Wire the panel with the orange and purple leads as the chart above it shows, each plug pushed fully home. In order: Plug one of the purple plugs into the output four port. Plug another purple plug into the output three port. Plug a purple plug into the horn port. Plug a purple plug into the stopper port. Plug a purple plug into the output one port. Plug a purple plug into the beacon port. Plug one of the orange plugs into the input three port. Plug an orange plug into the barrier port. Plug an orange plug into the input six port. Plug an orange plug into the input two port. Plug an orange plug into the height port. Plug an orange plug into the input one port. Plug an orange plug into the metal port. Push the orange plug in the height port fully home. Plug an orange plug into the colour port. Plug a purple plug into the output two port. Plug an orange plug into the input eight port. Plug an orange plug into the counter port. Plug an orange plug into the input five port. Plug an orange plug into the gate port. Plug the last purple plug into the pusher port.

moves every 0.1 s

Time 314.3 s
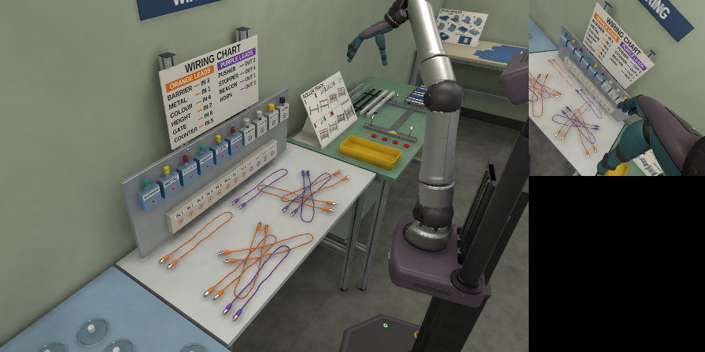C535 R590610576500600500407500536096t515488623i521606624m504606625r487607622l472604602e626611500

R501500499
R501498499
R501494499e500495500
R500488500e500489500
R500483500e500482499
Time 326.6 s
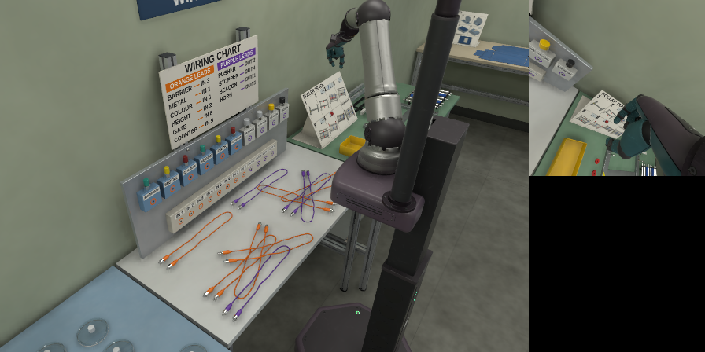C535 R581648664526596510436509577017t515524625i516568626m506544575r490540567l479539560e583571555

R495577501506496491500
R492578497506495491500
R489579491506493491500
R487578486506492492500
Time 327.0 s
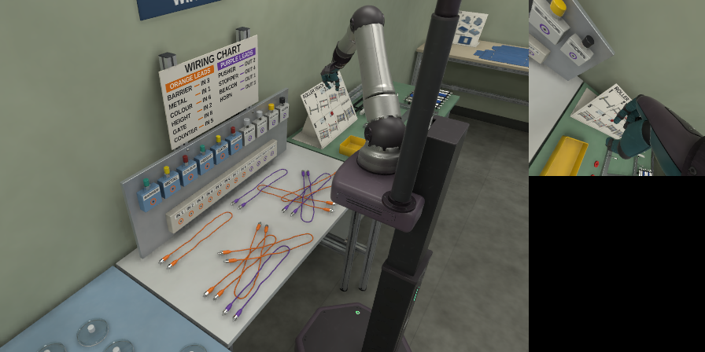C535 R579674665535592518433511574017t515524625i516568626m506544575r490540567l479539560e581577562

R486576482506491493500
R484573479507490494500
R480569474507488495500
R476565467508487497500
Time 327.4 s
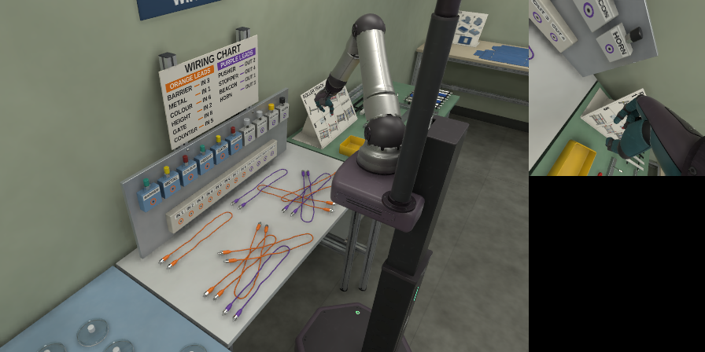C535 R574700659540587529426512566017t515524625i516568626m506544575r490540567l479539560e587585570

R472561460508487499500e548536524
R469556455508486501500
R467550451508486503500
R465543449508485505500
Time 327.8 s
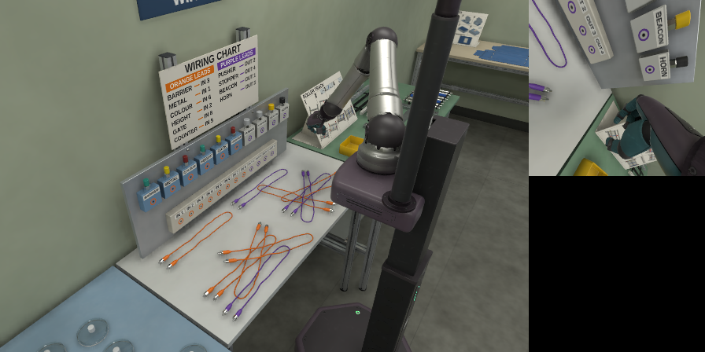C535 R564720645534584542416507554017t515524625i516568626m506544575r490540567l479539560e602598578

R462536444507486507500e532546515
R462531441507487508500e526546513
R467529448505489508500e518546512
R476530460504492506500e512546511
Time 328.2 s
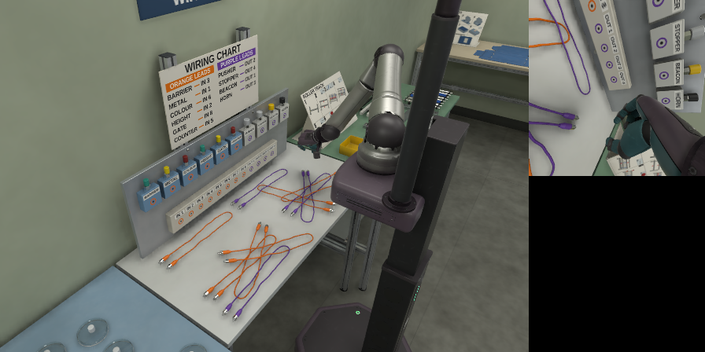C535 R551732627520582553409496541017t515524625i516568626m506544575r490540567l479539560e611613583

R486534477502495504500
R494536488
R499531495
R499522497
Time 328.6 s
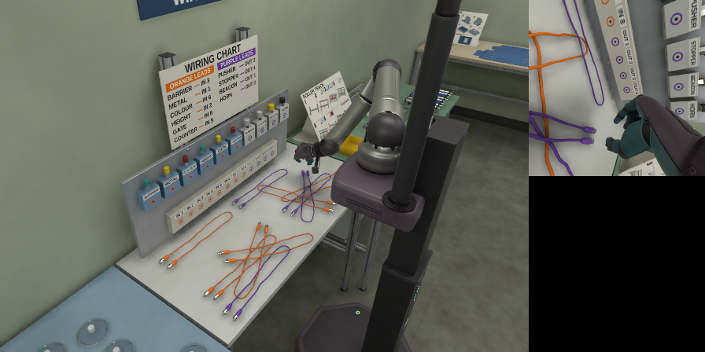C535 R547744621515582555407492537017t515524625i516568626m506544575r490540567l479539560e612627586

R500512498
R500505498500499500500
hold
hold
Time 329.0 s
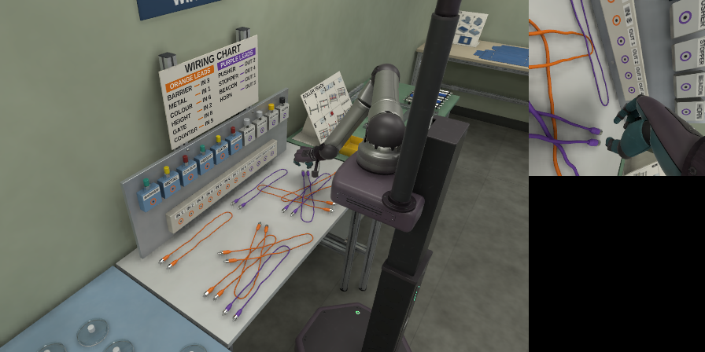C535 R547747621515582556407492536017t515524625i516568626m506544575r490540567l479539560e612630586

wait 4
R501498498
hold
hold
R500499499
hold
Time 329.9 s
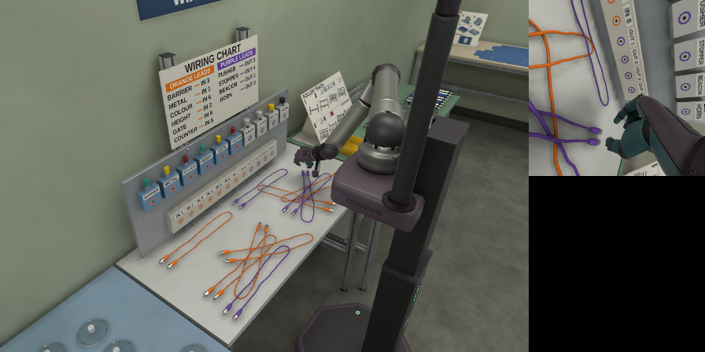C535 R547747621515582555407492536017t515524625i516568626m506544575r490540567l479539560e612629586

hold
R499508503
R498516507e499518502
R498524510
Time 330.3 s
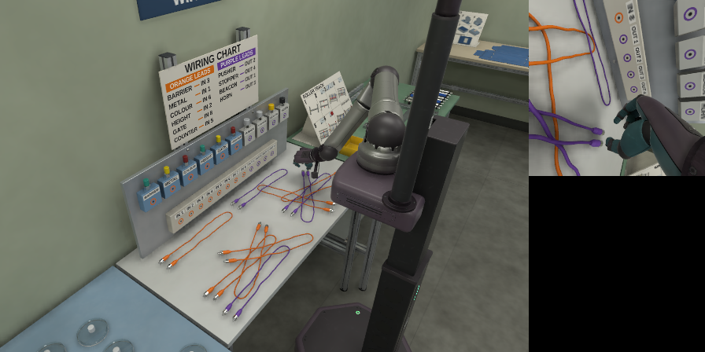C535 R546750622515582555407492536017t515524625i516568626m506544575r490540567l479539560e611632587

R498525510501500500500
R499525506
R500522502
R503516499
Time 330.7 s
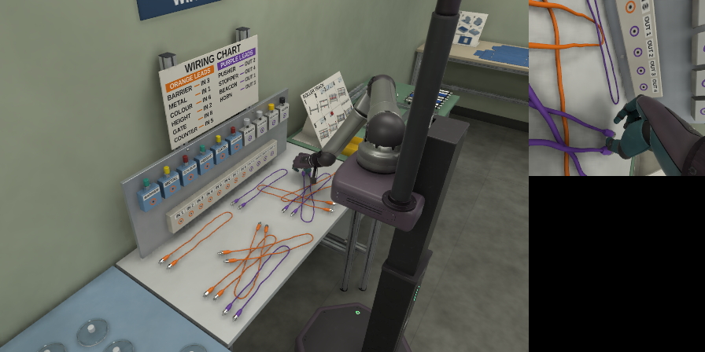C535 R546759625515582556407492536017t515524625i516568626m506544575r490540567l479539560e610640587

R505510497
R505506497
R505507497
hold
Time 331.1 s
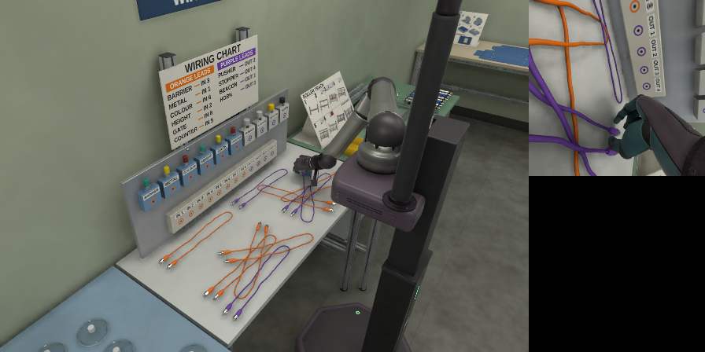C535 R547760624515581556407492536013t511528623i516568626m506544575r490540567l479539560e610642587

R503505499t504496501
Rt506494501
Rt506493501
Rt507492502
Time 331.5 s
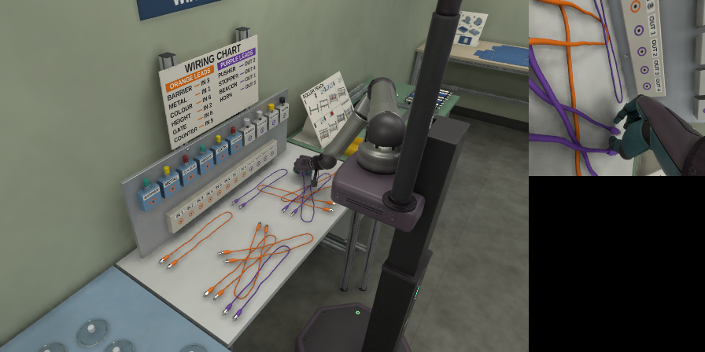C535 R547761624515581557407492536013t511528623i515568626m506544575r490540567l479539560e610643587

Rt508492502i499501499
Rt505500502i500494500
Rt504501501i500495500
Rt504502501
Rt504503501i501494500
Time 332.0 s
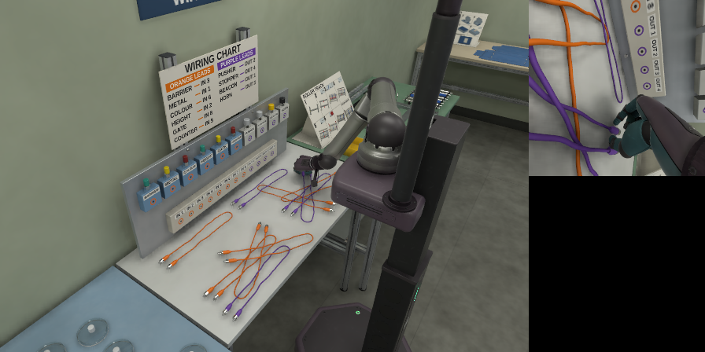C535 R547761624515581556407492536010t511530624i515565626m506544575r490540567l479539560e610642587

Ri501493500
Rt504503501
Rt504505500i501491499
Rt504506500i501490499
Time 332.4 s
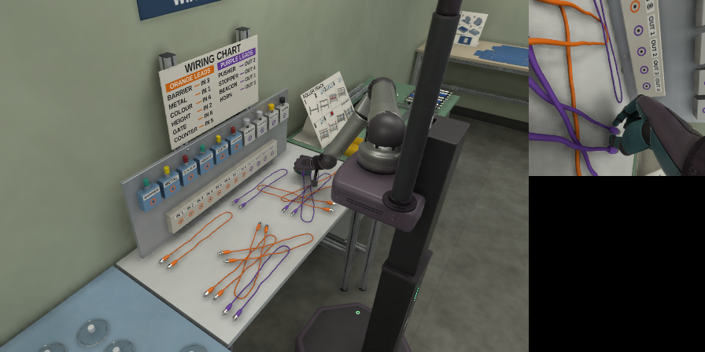C535 R547760624515581557407492536006t511532625i515562627m506544575r490540567l479539560e611643587

Rt504507500i501490499
Rt504505499i501491498r500500499
Rt505514495i503482493m500500497r500500497l500500498
Rt506523491i505473488l501500497
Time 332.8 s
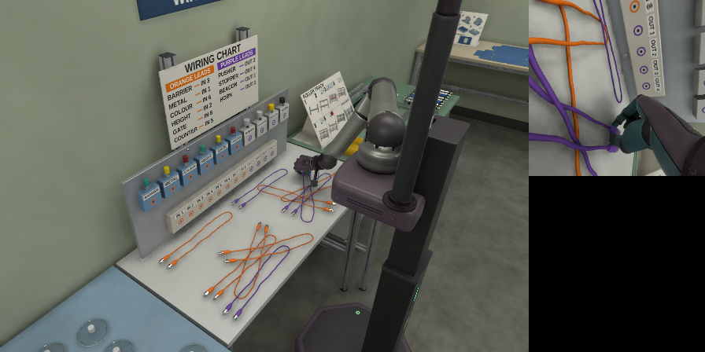C535 R547760624514581557407491536003t512534624i515560627m506544574r490540565l478539559e611643587

R502504499t506525490i506470486m500500497r500500497
R503496498t505525490i506470486m500500497r500500497l501501497e505497499
R503486498m500500497r500500497
R502470499501498500500m500500497r500500497l500500498
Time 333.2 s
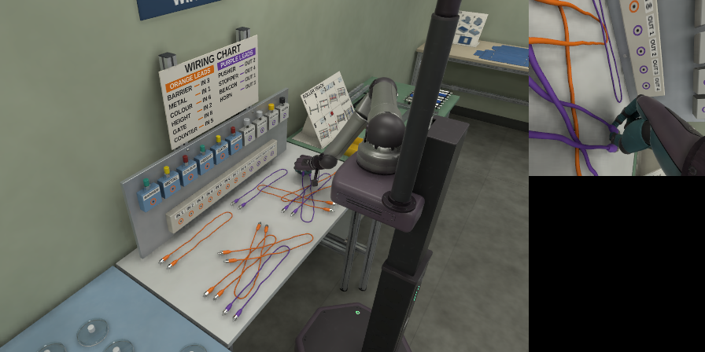C535 R548760624514582556407492536001t512535624i516558626m506544570r490540562l479540555e612642587

R500455500504495500500t504520493i505476490m500500497r500500497l500500498
R497451499510489499500t503512496i503483494m500500497l500500498e511464495
R494453499516482499500m500500497r500501497l500501498e517473493
R490459499520475500500t503516495i504481493m500500497l500501498e524486491
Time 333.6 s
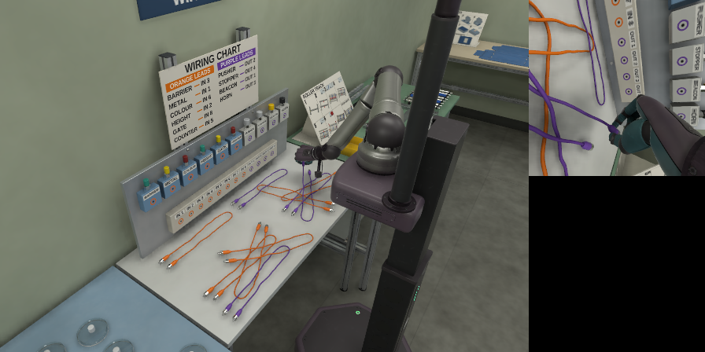C535 R546744624508576565404489525002t513534624i516558626m506544566r490540558l479540553e615630586

R489465501520470502500t503519493i504479491m500500497
R488473503516467504500t502522492i503476490r500501499l500501499e520493492
R489479506510465506500t503524491i501474488m500501498e499485498
R489489507500463505500t505526490i500472487r500501499e479480504
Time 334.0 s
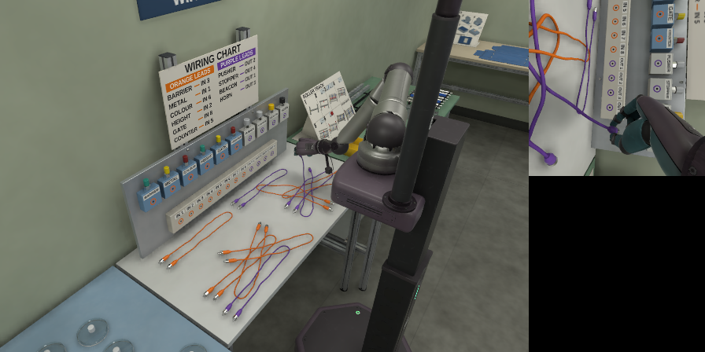C535 R541733626479561577402484486001t511535624i519557626m506544563r490541557l478542551e622627583

R488497507491463502500t507526490r499501499e461482509
R488506509484463498500t508526490e445491513
R485512511480464494500r499502499
R482517513481468492500
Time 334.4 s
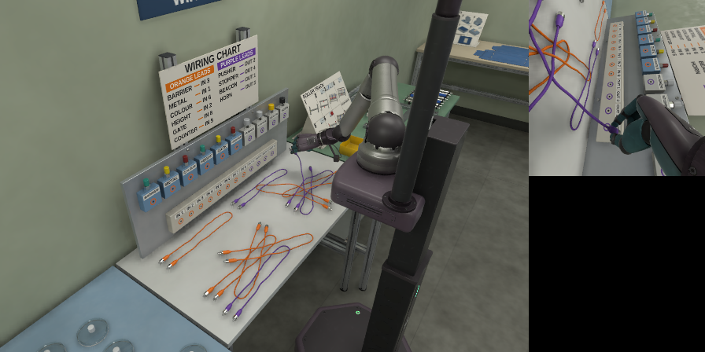C535 R536734628450569552417479449001t511535624i517557627m506545562r490542556l478542551e606623587

R478518515484475491500
R477517516489483493500
R476515516494490496500t507519493i503479491
R478514514t506512497i501486495l500500499
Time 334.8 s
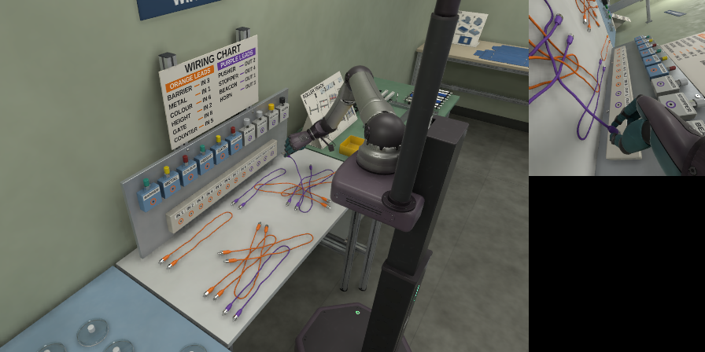C535 R528740633446580528430476433002t512534624i516557626m506545562r489543556l478542551e587634589

R482512512t506513496
R487509508t502514496
R491504506
R494501504
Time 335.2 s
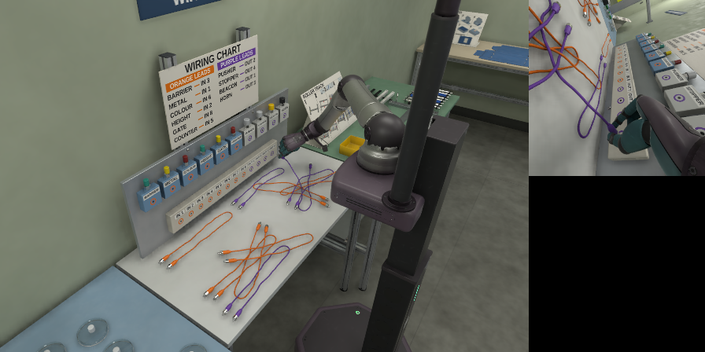C535 R522744637446580527430476432003t515533625i516558626m506545562r489543555l478542550e583641589

R497499502
hold
Rt499514496
hold
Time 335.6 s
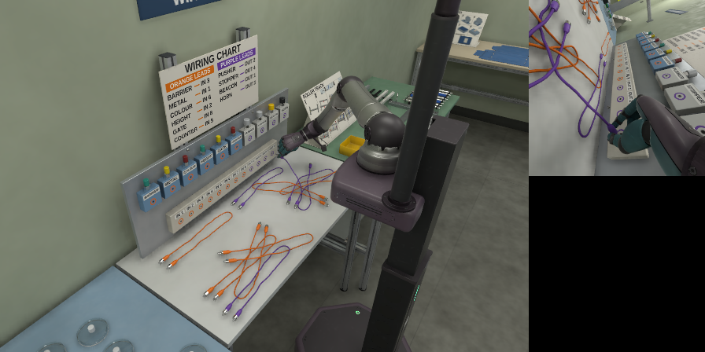C535 R522744638446580527430476433003t515533625i516558626m506545562r489543555l478542550e582642589

hold
hold
hold
hold
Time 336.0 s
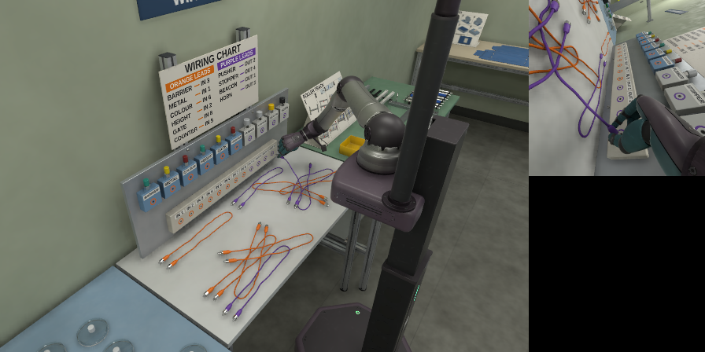C535 R522744638446580527430476433003t513533625i516557626m506545562r489543555l478542550e582642589

hold
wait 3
R494498498
R489498497
R488498497
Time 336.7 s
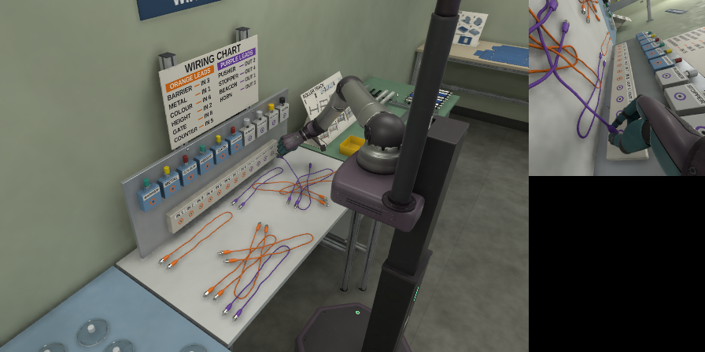C535 R520744637446580527430476433003t513533625i516557626m506545562r489543555l478542550e581642589

hold
hold
hold
Rt500514495l501500501
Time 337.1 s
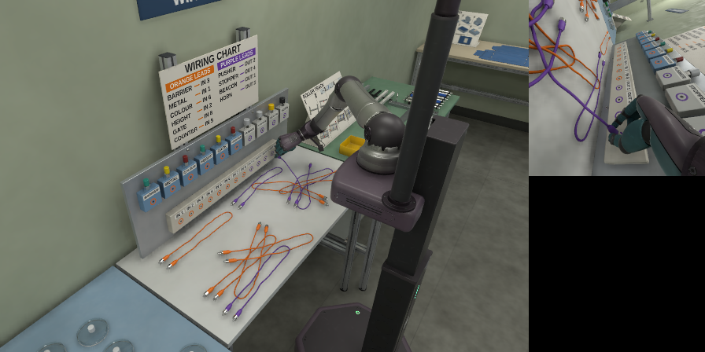C535 R518744637446580527430476433003t513533625i516557626m506545562r489543555l478542550e580642589

hold
hold
hold
hold
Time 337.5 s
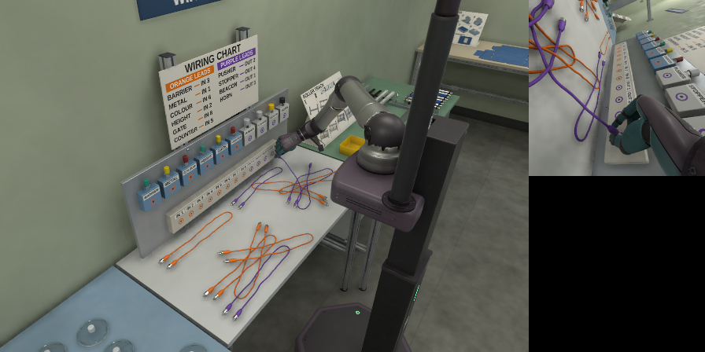C535 R518744637446580527430476433003t512534624i516557626m506545562r489544556l478542551e581642589

R501498500498498497500
R501497500496496495500
R501496501496495493500
R501496500496495494500
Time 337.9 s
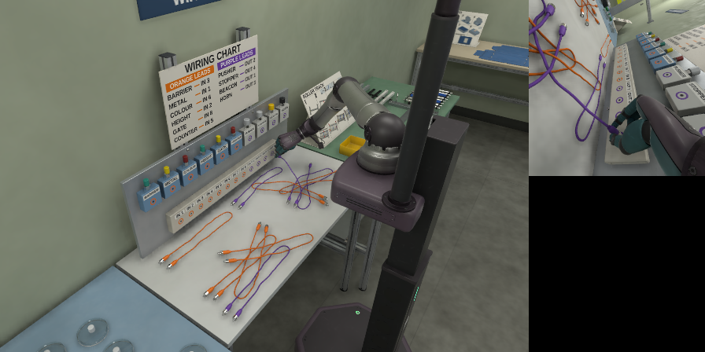C535 R519743637449583522432477431003t511534624i516557626m506545562r489544556l478542551e578642588

R499496502497497496500
R497498503
R494499504
R493499504
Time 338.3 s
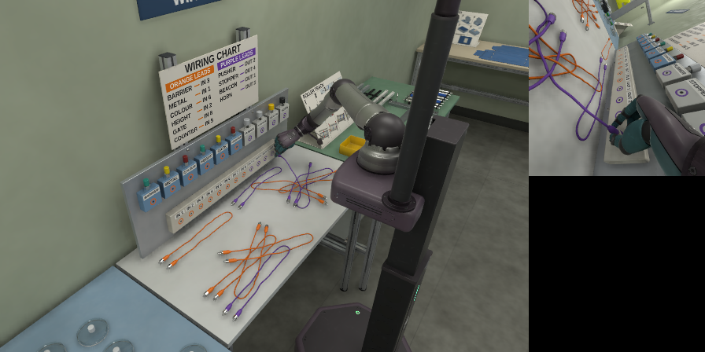C535 R518743638452586519433477430003t512534624i516557626m506545562r489544556l478542551e576644588

R494498504t502515495i502484494
R495497504t502518494i503482493
R495498505t502520493i504480491
R494499505t501523492i504478491
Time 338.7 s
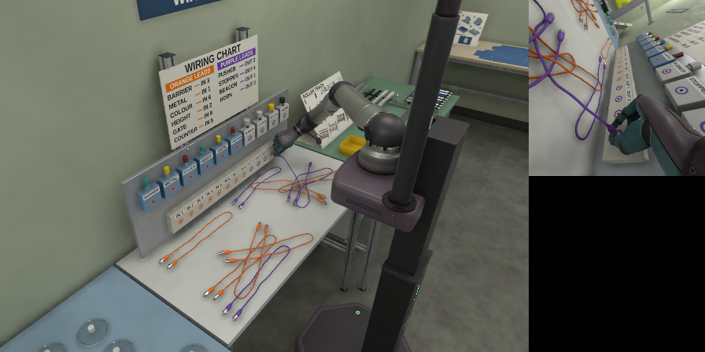C535 R517743640452586518433477430003t514533624i518557626m506545562r489544556l478542551e575646588

R493500504t501526490i502476489
R493500501t503528489i500475488
R492497503
R493497504t504527490
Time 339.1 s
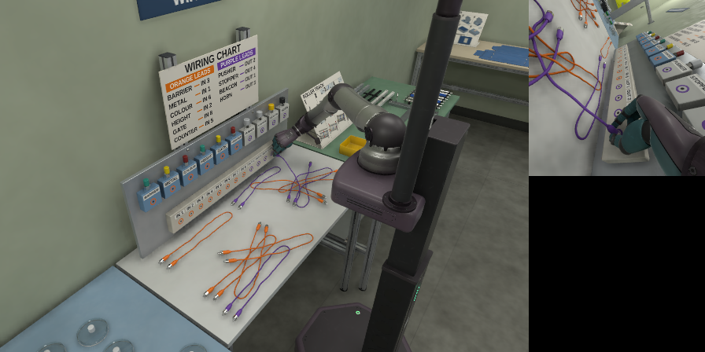C535 R516743640452586518433477430002t512534624i516556626m506545562r489544556l478542551e574648587

Rt504527489
R495498504
hold
hold
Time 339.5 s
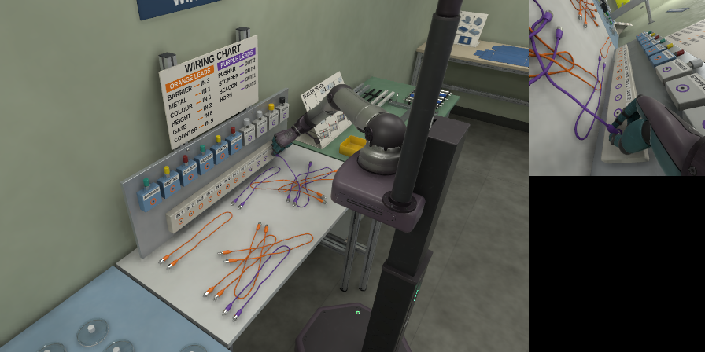C535 R515743640452586518433477430002t512534624i516556626m506545562r489544556l478542551e574649587

R498498502
R500498500
hold
hold
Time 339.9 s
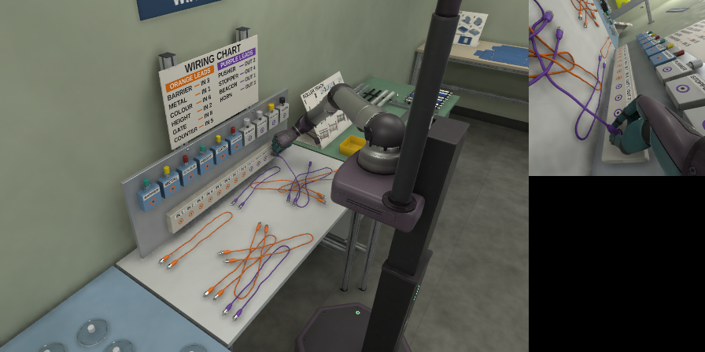C535 R516743640452586518433477430002t512534624i516556626m506545562r489544556l478542551e574648587

R499498501
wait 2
Rt502514496i502486495
Rt501500500i500499500
Rt500498500i500502500
Rt500496500i500504500
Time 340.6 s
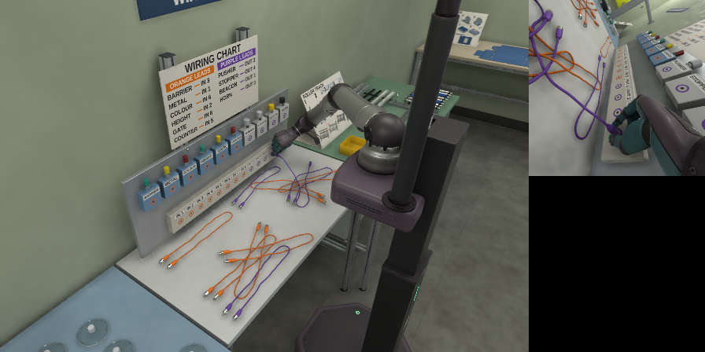C535 R515743640452586519433477430005t512532624i516559626m506545562r489544556l478542551e574648587

Rt500492500i499509499m500500502r500499502l500499501
Rt502493500i499509499m500497504r500498506l500500503
Rt502498500i499506499m500499505r500499504l500499503
Rt502501500i500501500m500498505r500498506l501498506
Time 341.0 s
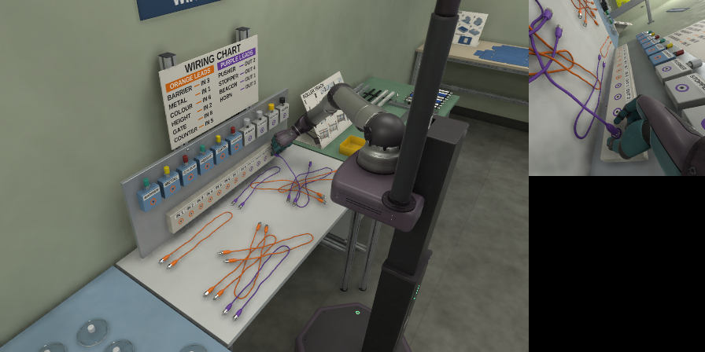C535 R515743641452585519433477430015t514526624i515568625m506543567r490542560l478541554e574648587

Rm500500507r500499504
R501499498t501501500m500500505r500499504l500500503
R504494495m500501504l500500502e505489501
R509486491r500500502e508476503
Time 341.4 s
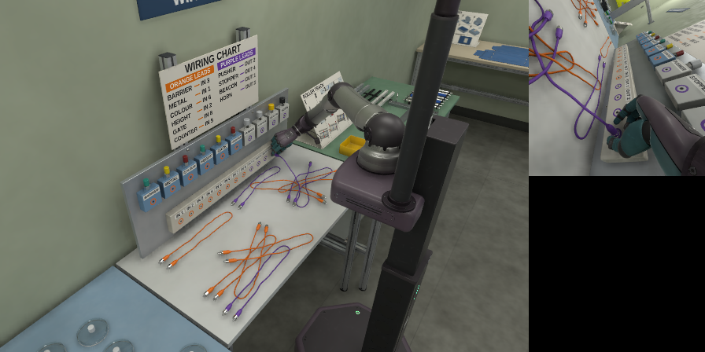C535 R516742640452585519433477430013t514527624i515567626m506543573r490541565l478540558e574647587

R514477482499502498500m500501502
R518472471497505495500l501500501
R516474457493512491500
R511482444488519487500e501432490
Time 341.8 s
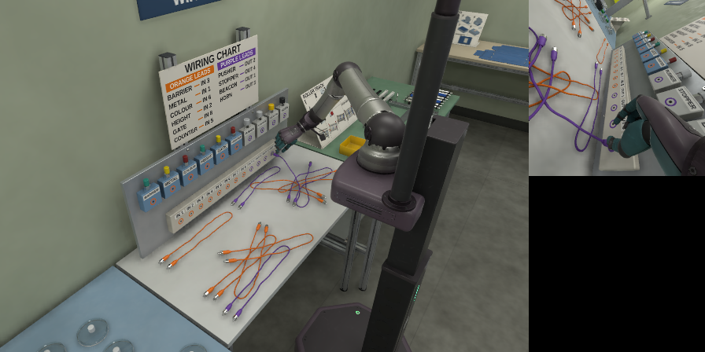C535 R522734630459589519425479437013t514527624i515567626m507544574r490541566l479539560e577628588

R505491437483525485500e495440485
R500496435479527484500e490452484
R495498439476529485500e485463485
R489499443475529487500e484473487
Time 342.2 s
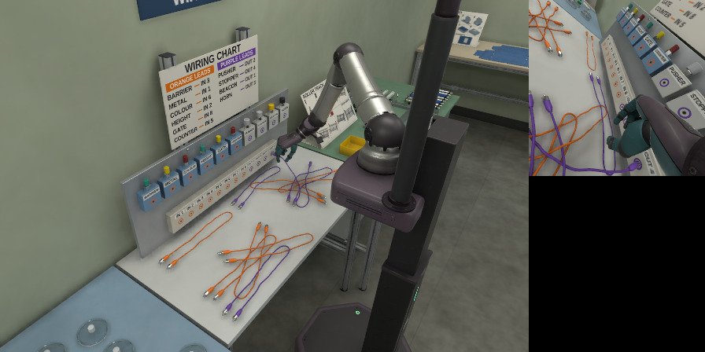C535 R522733609480598506406483470013t514527624i515567626m507544574r490541566l479539560e575610583

R483500448474530490500
R478501452474530493500
R472501458473531496500
R465501464473531498500
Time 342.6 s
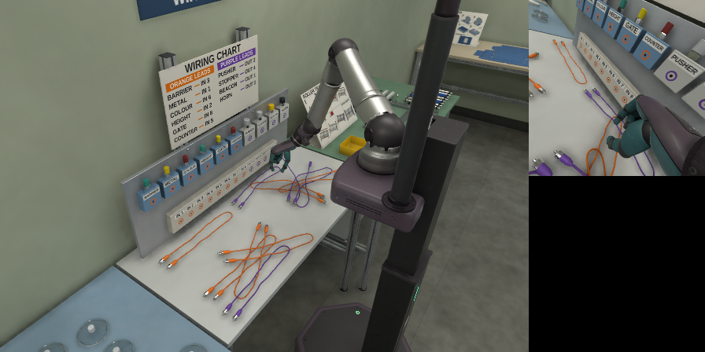C535 R515734592486597481401488510013t514527624i515567626m507544574r490541566l479539560e570605579

R457502470473531501500
R449504476473531504500e492520506
R443505480474532507500
R439503483475533510500
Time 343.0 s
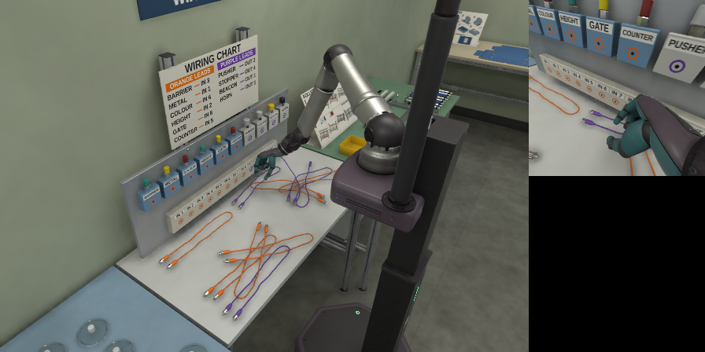C535 R496735583471586458413494549013t514527624i515567626m507544574r490541566l479539560e566610581

R440504485477532512500
R446508486480529513500
R458516490485525511500
R472525494491520508500
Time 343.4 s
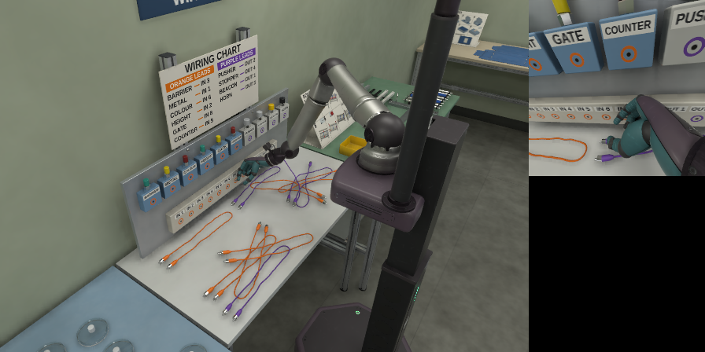C535 R477738578445570454434498575013t514527624i515567626m507544574r490541566l479539560e563623583

R485530497496514505500
R495531499499509503500
R500524499500506501500
R501514500
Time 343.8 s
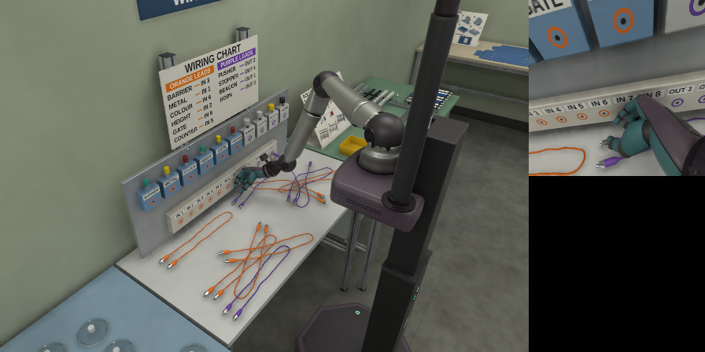C535 R475747578438567458443499582013t514527624i515567626m507544574r490541566l479539560e559635583

hold
hold
hold
R497508497500499500500
R494517494
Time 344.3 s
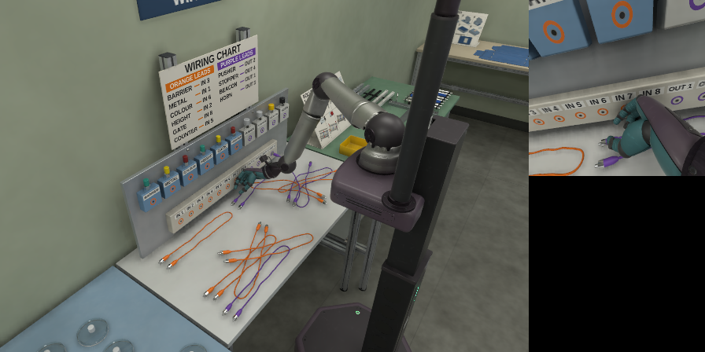C535 R474748578438567459443498582013t514527624i515567626m507544574r490541566l479539560e558636583

R491526492
R491529493
R494528496
R497524498
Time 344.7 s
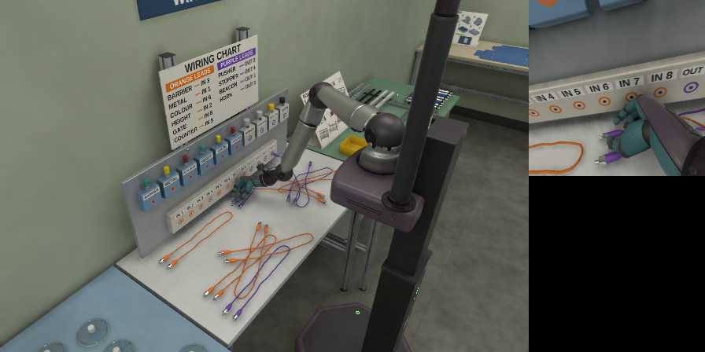C535 R472758576439567458443499582013t514527624i515566626m507544574r490541566l479539560e555646581

R499515499
hold
R500505499500499500500
Ri499502500r501499500
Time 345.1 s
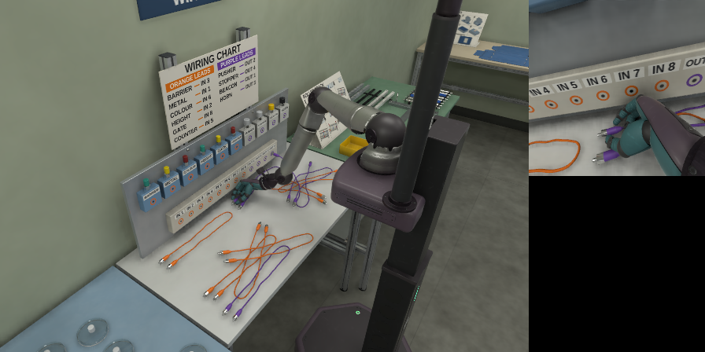C535 R471761576438567459443498582012t518528624i516565625m507544574r490541566l479539559e555649581

Rt496500500
Rt495500500
Rt497505500i500496500
hold
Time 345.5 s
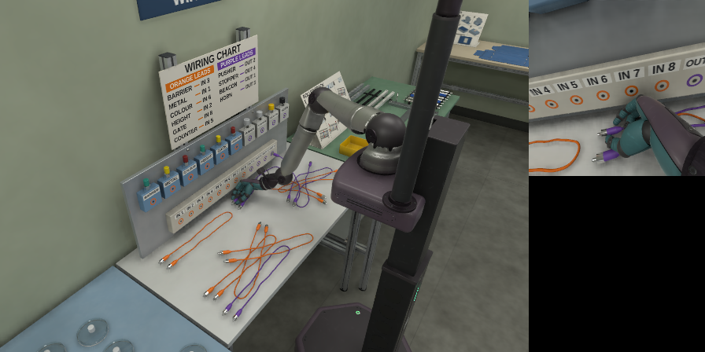C535 R471761576438567459443497582012t518528625i516564625m507544574r491540566l479539559e555649581

Ri500496500
Rt497506500i500495500
Rt497502499i500499499
Rt498512497i501489497m500500499r499501499l500500499
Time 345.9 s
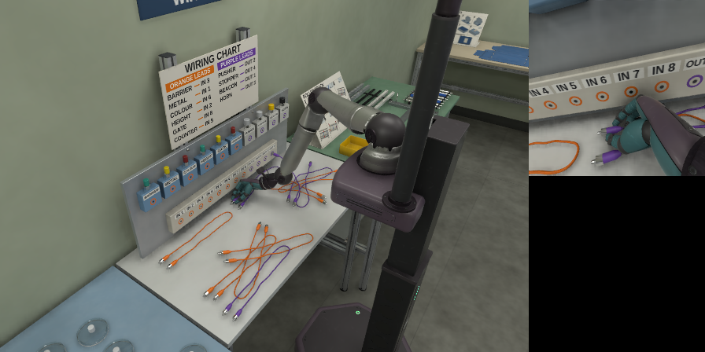C535 R471761576438567459443497582007t518531625i516561626m506544574r491540566l479539559e555649581

Rt499522492i503479492m500500497r500500497l500500497
Rt500528489i504474489
Rm500500497r500500497l500500497
Rm500500497r500500497
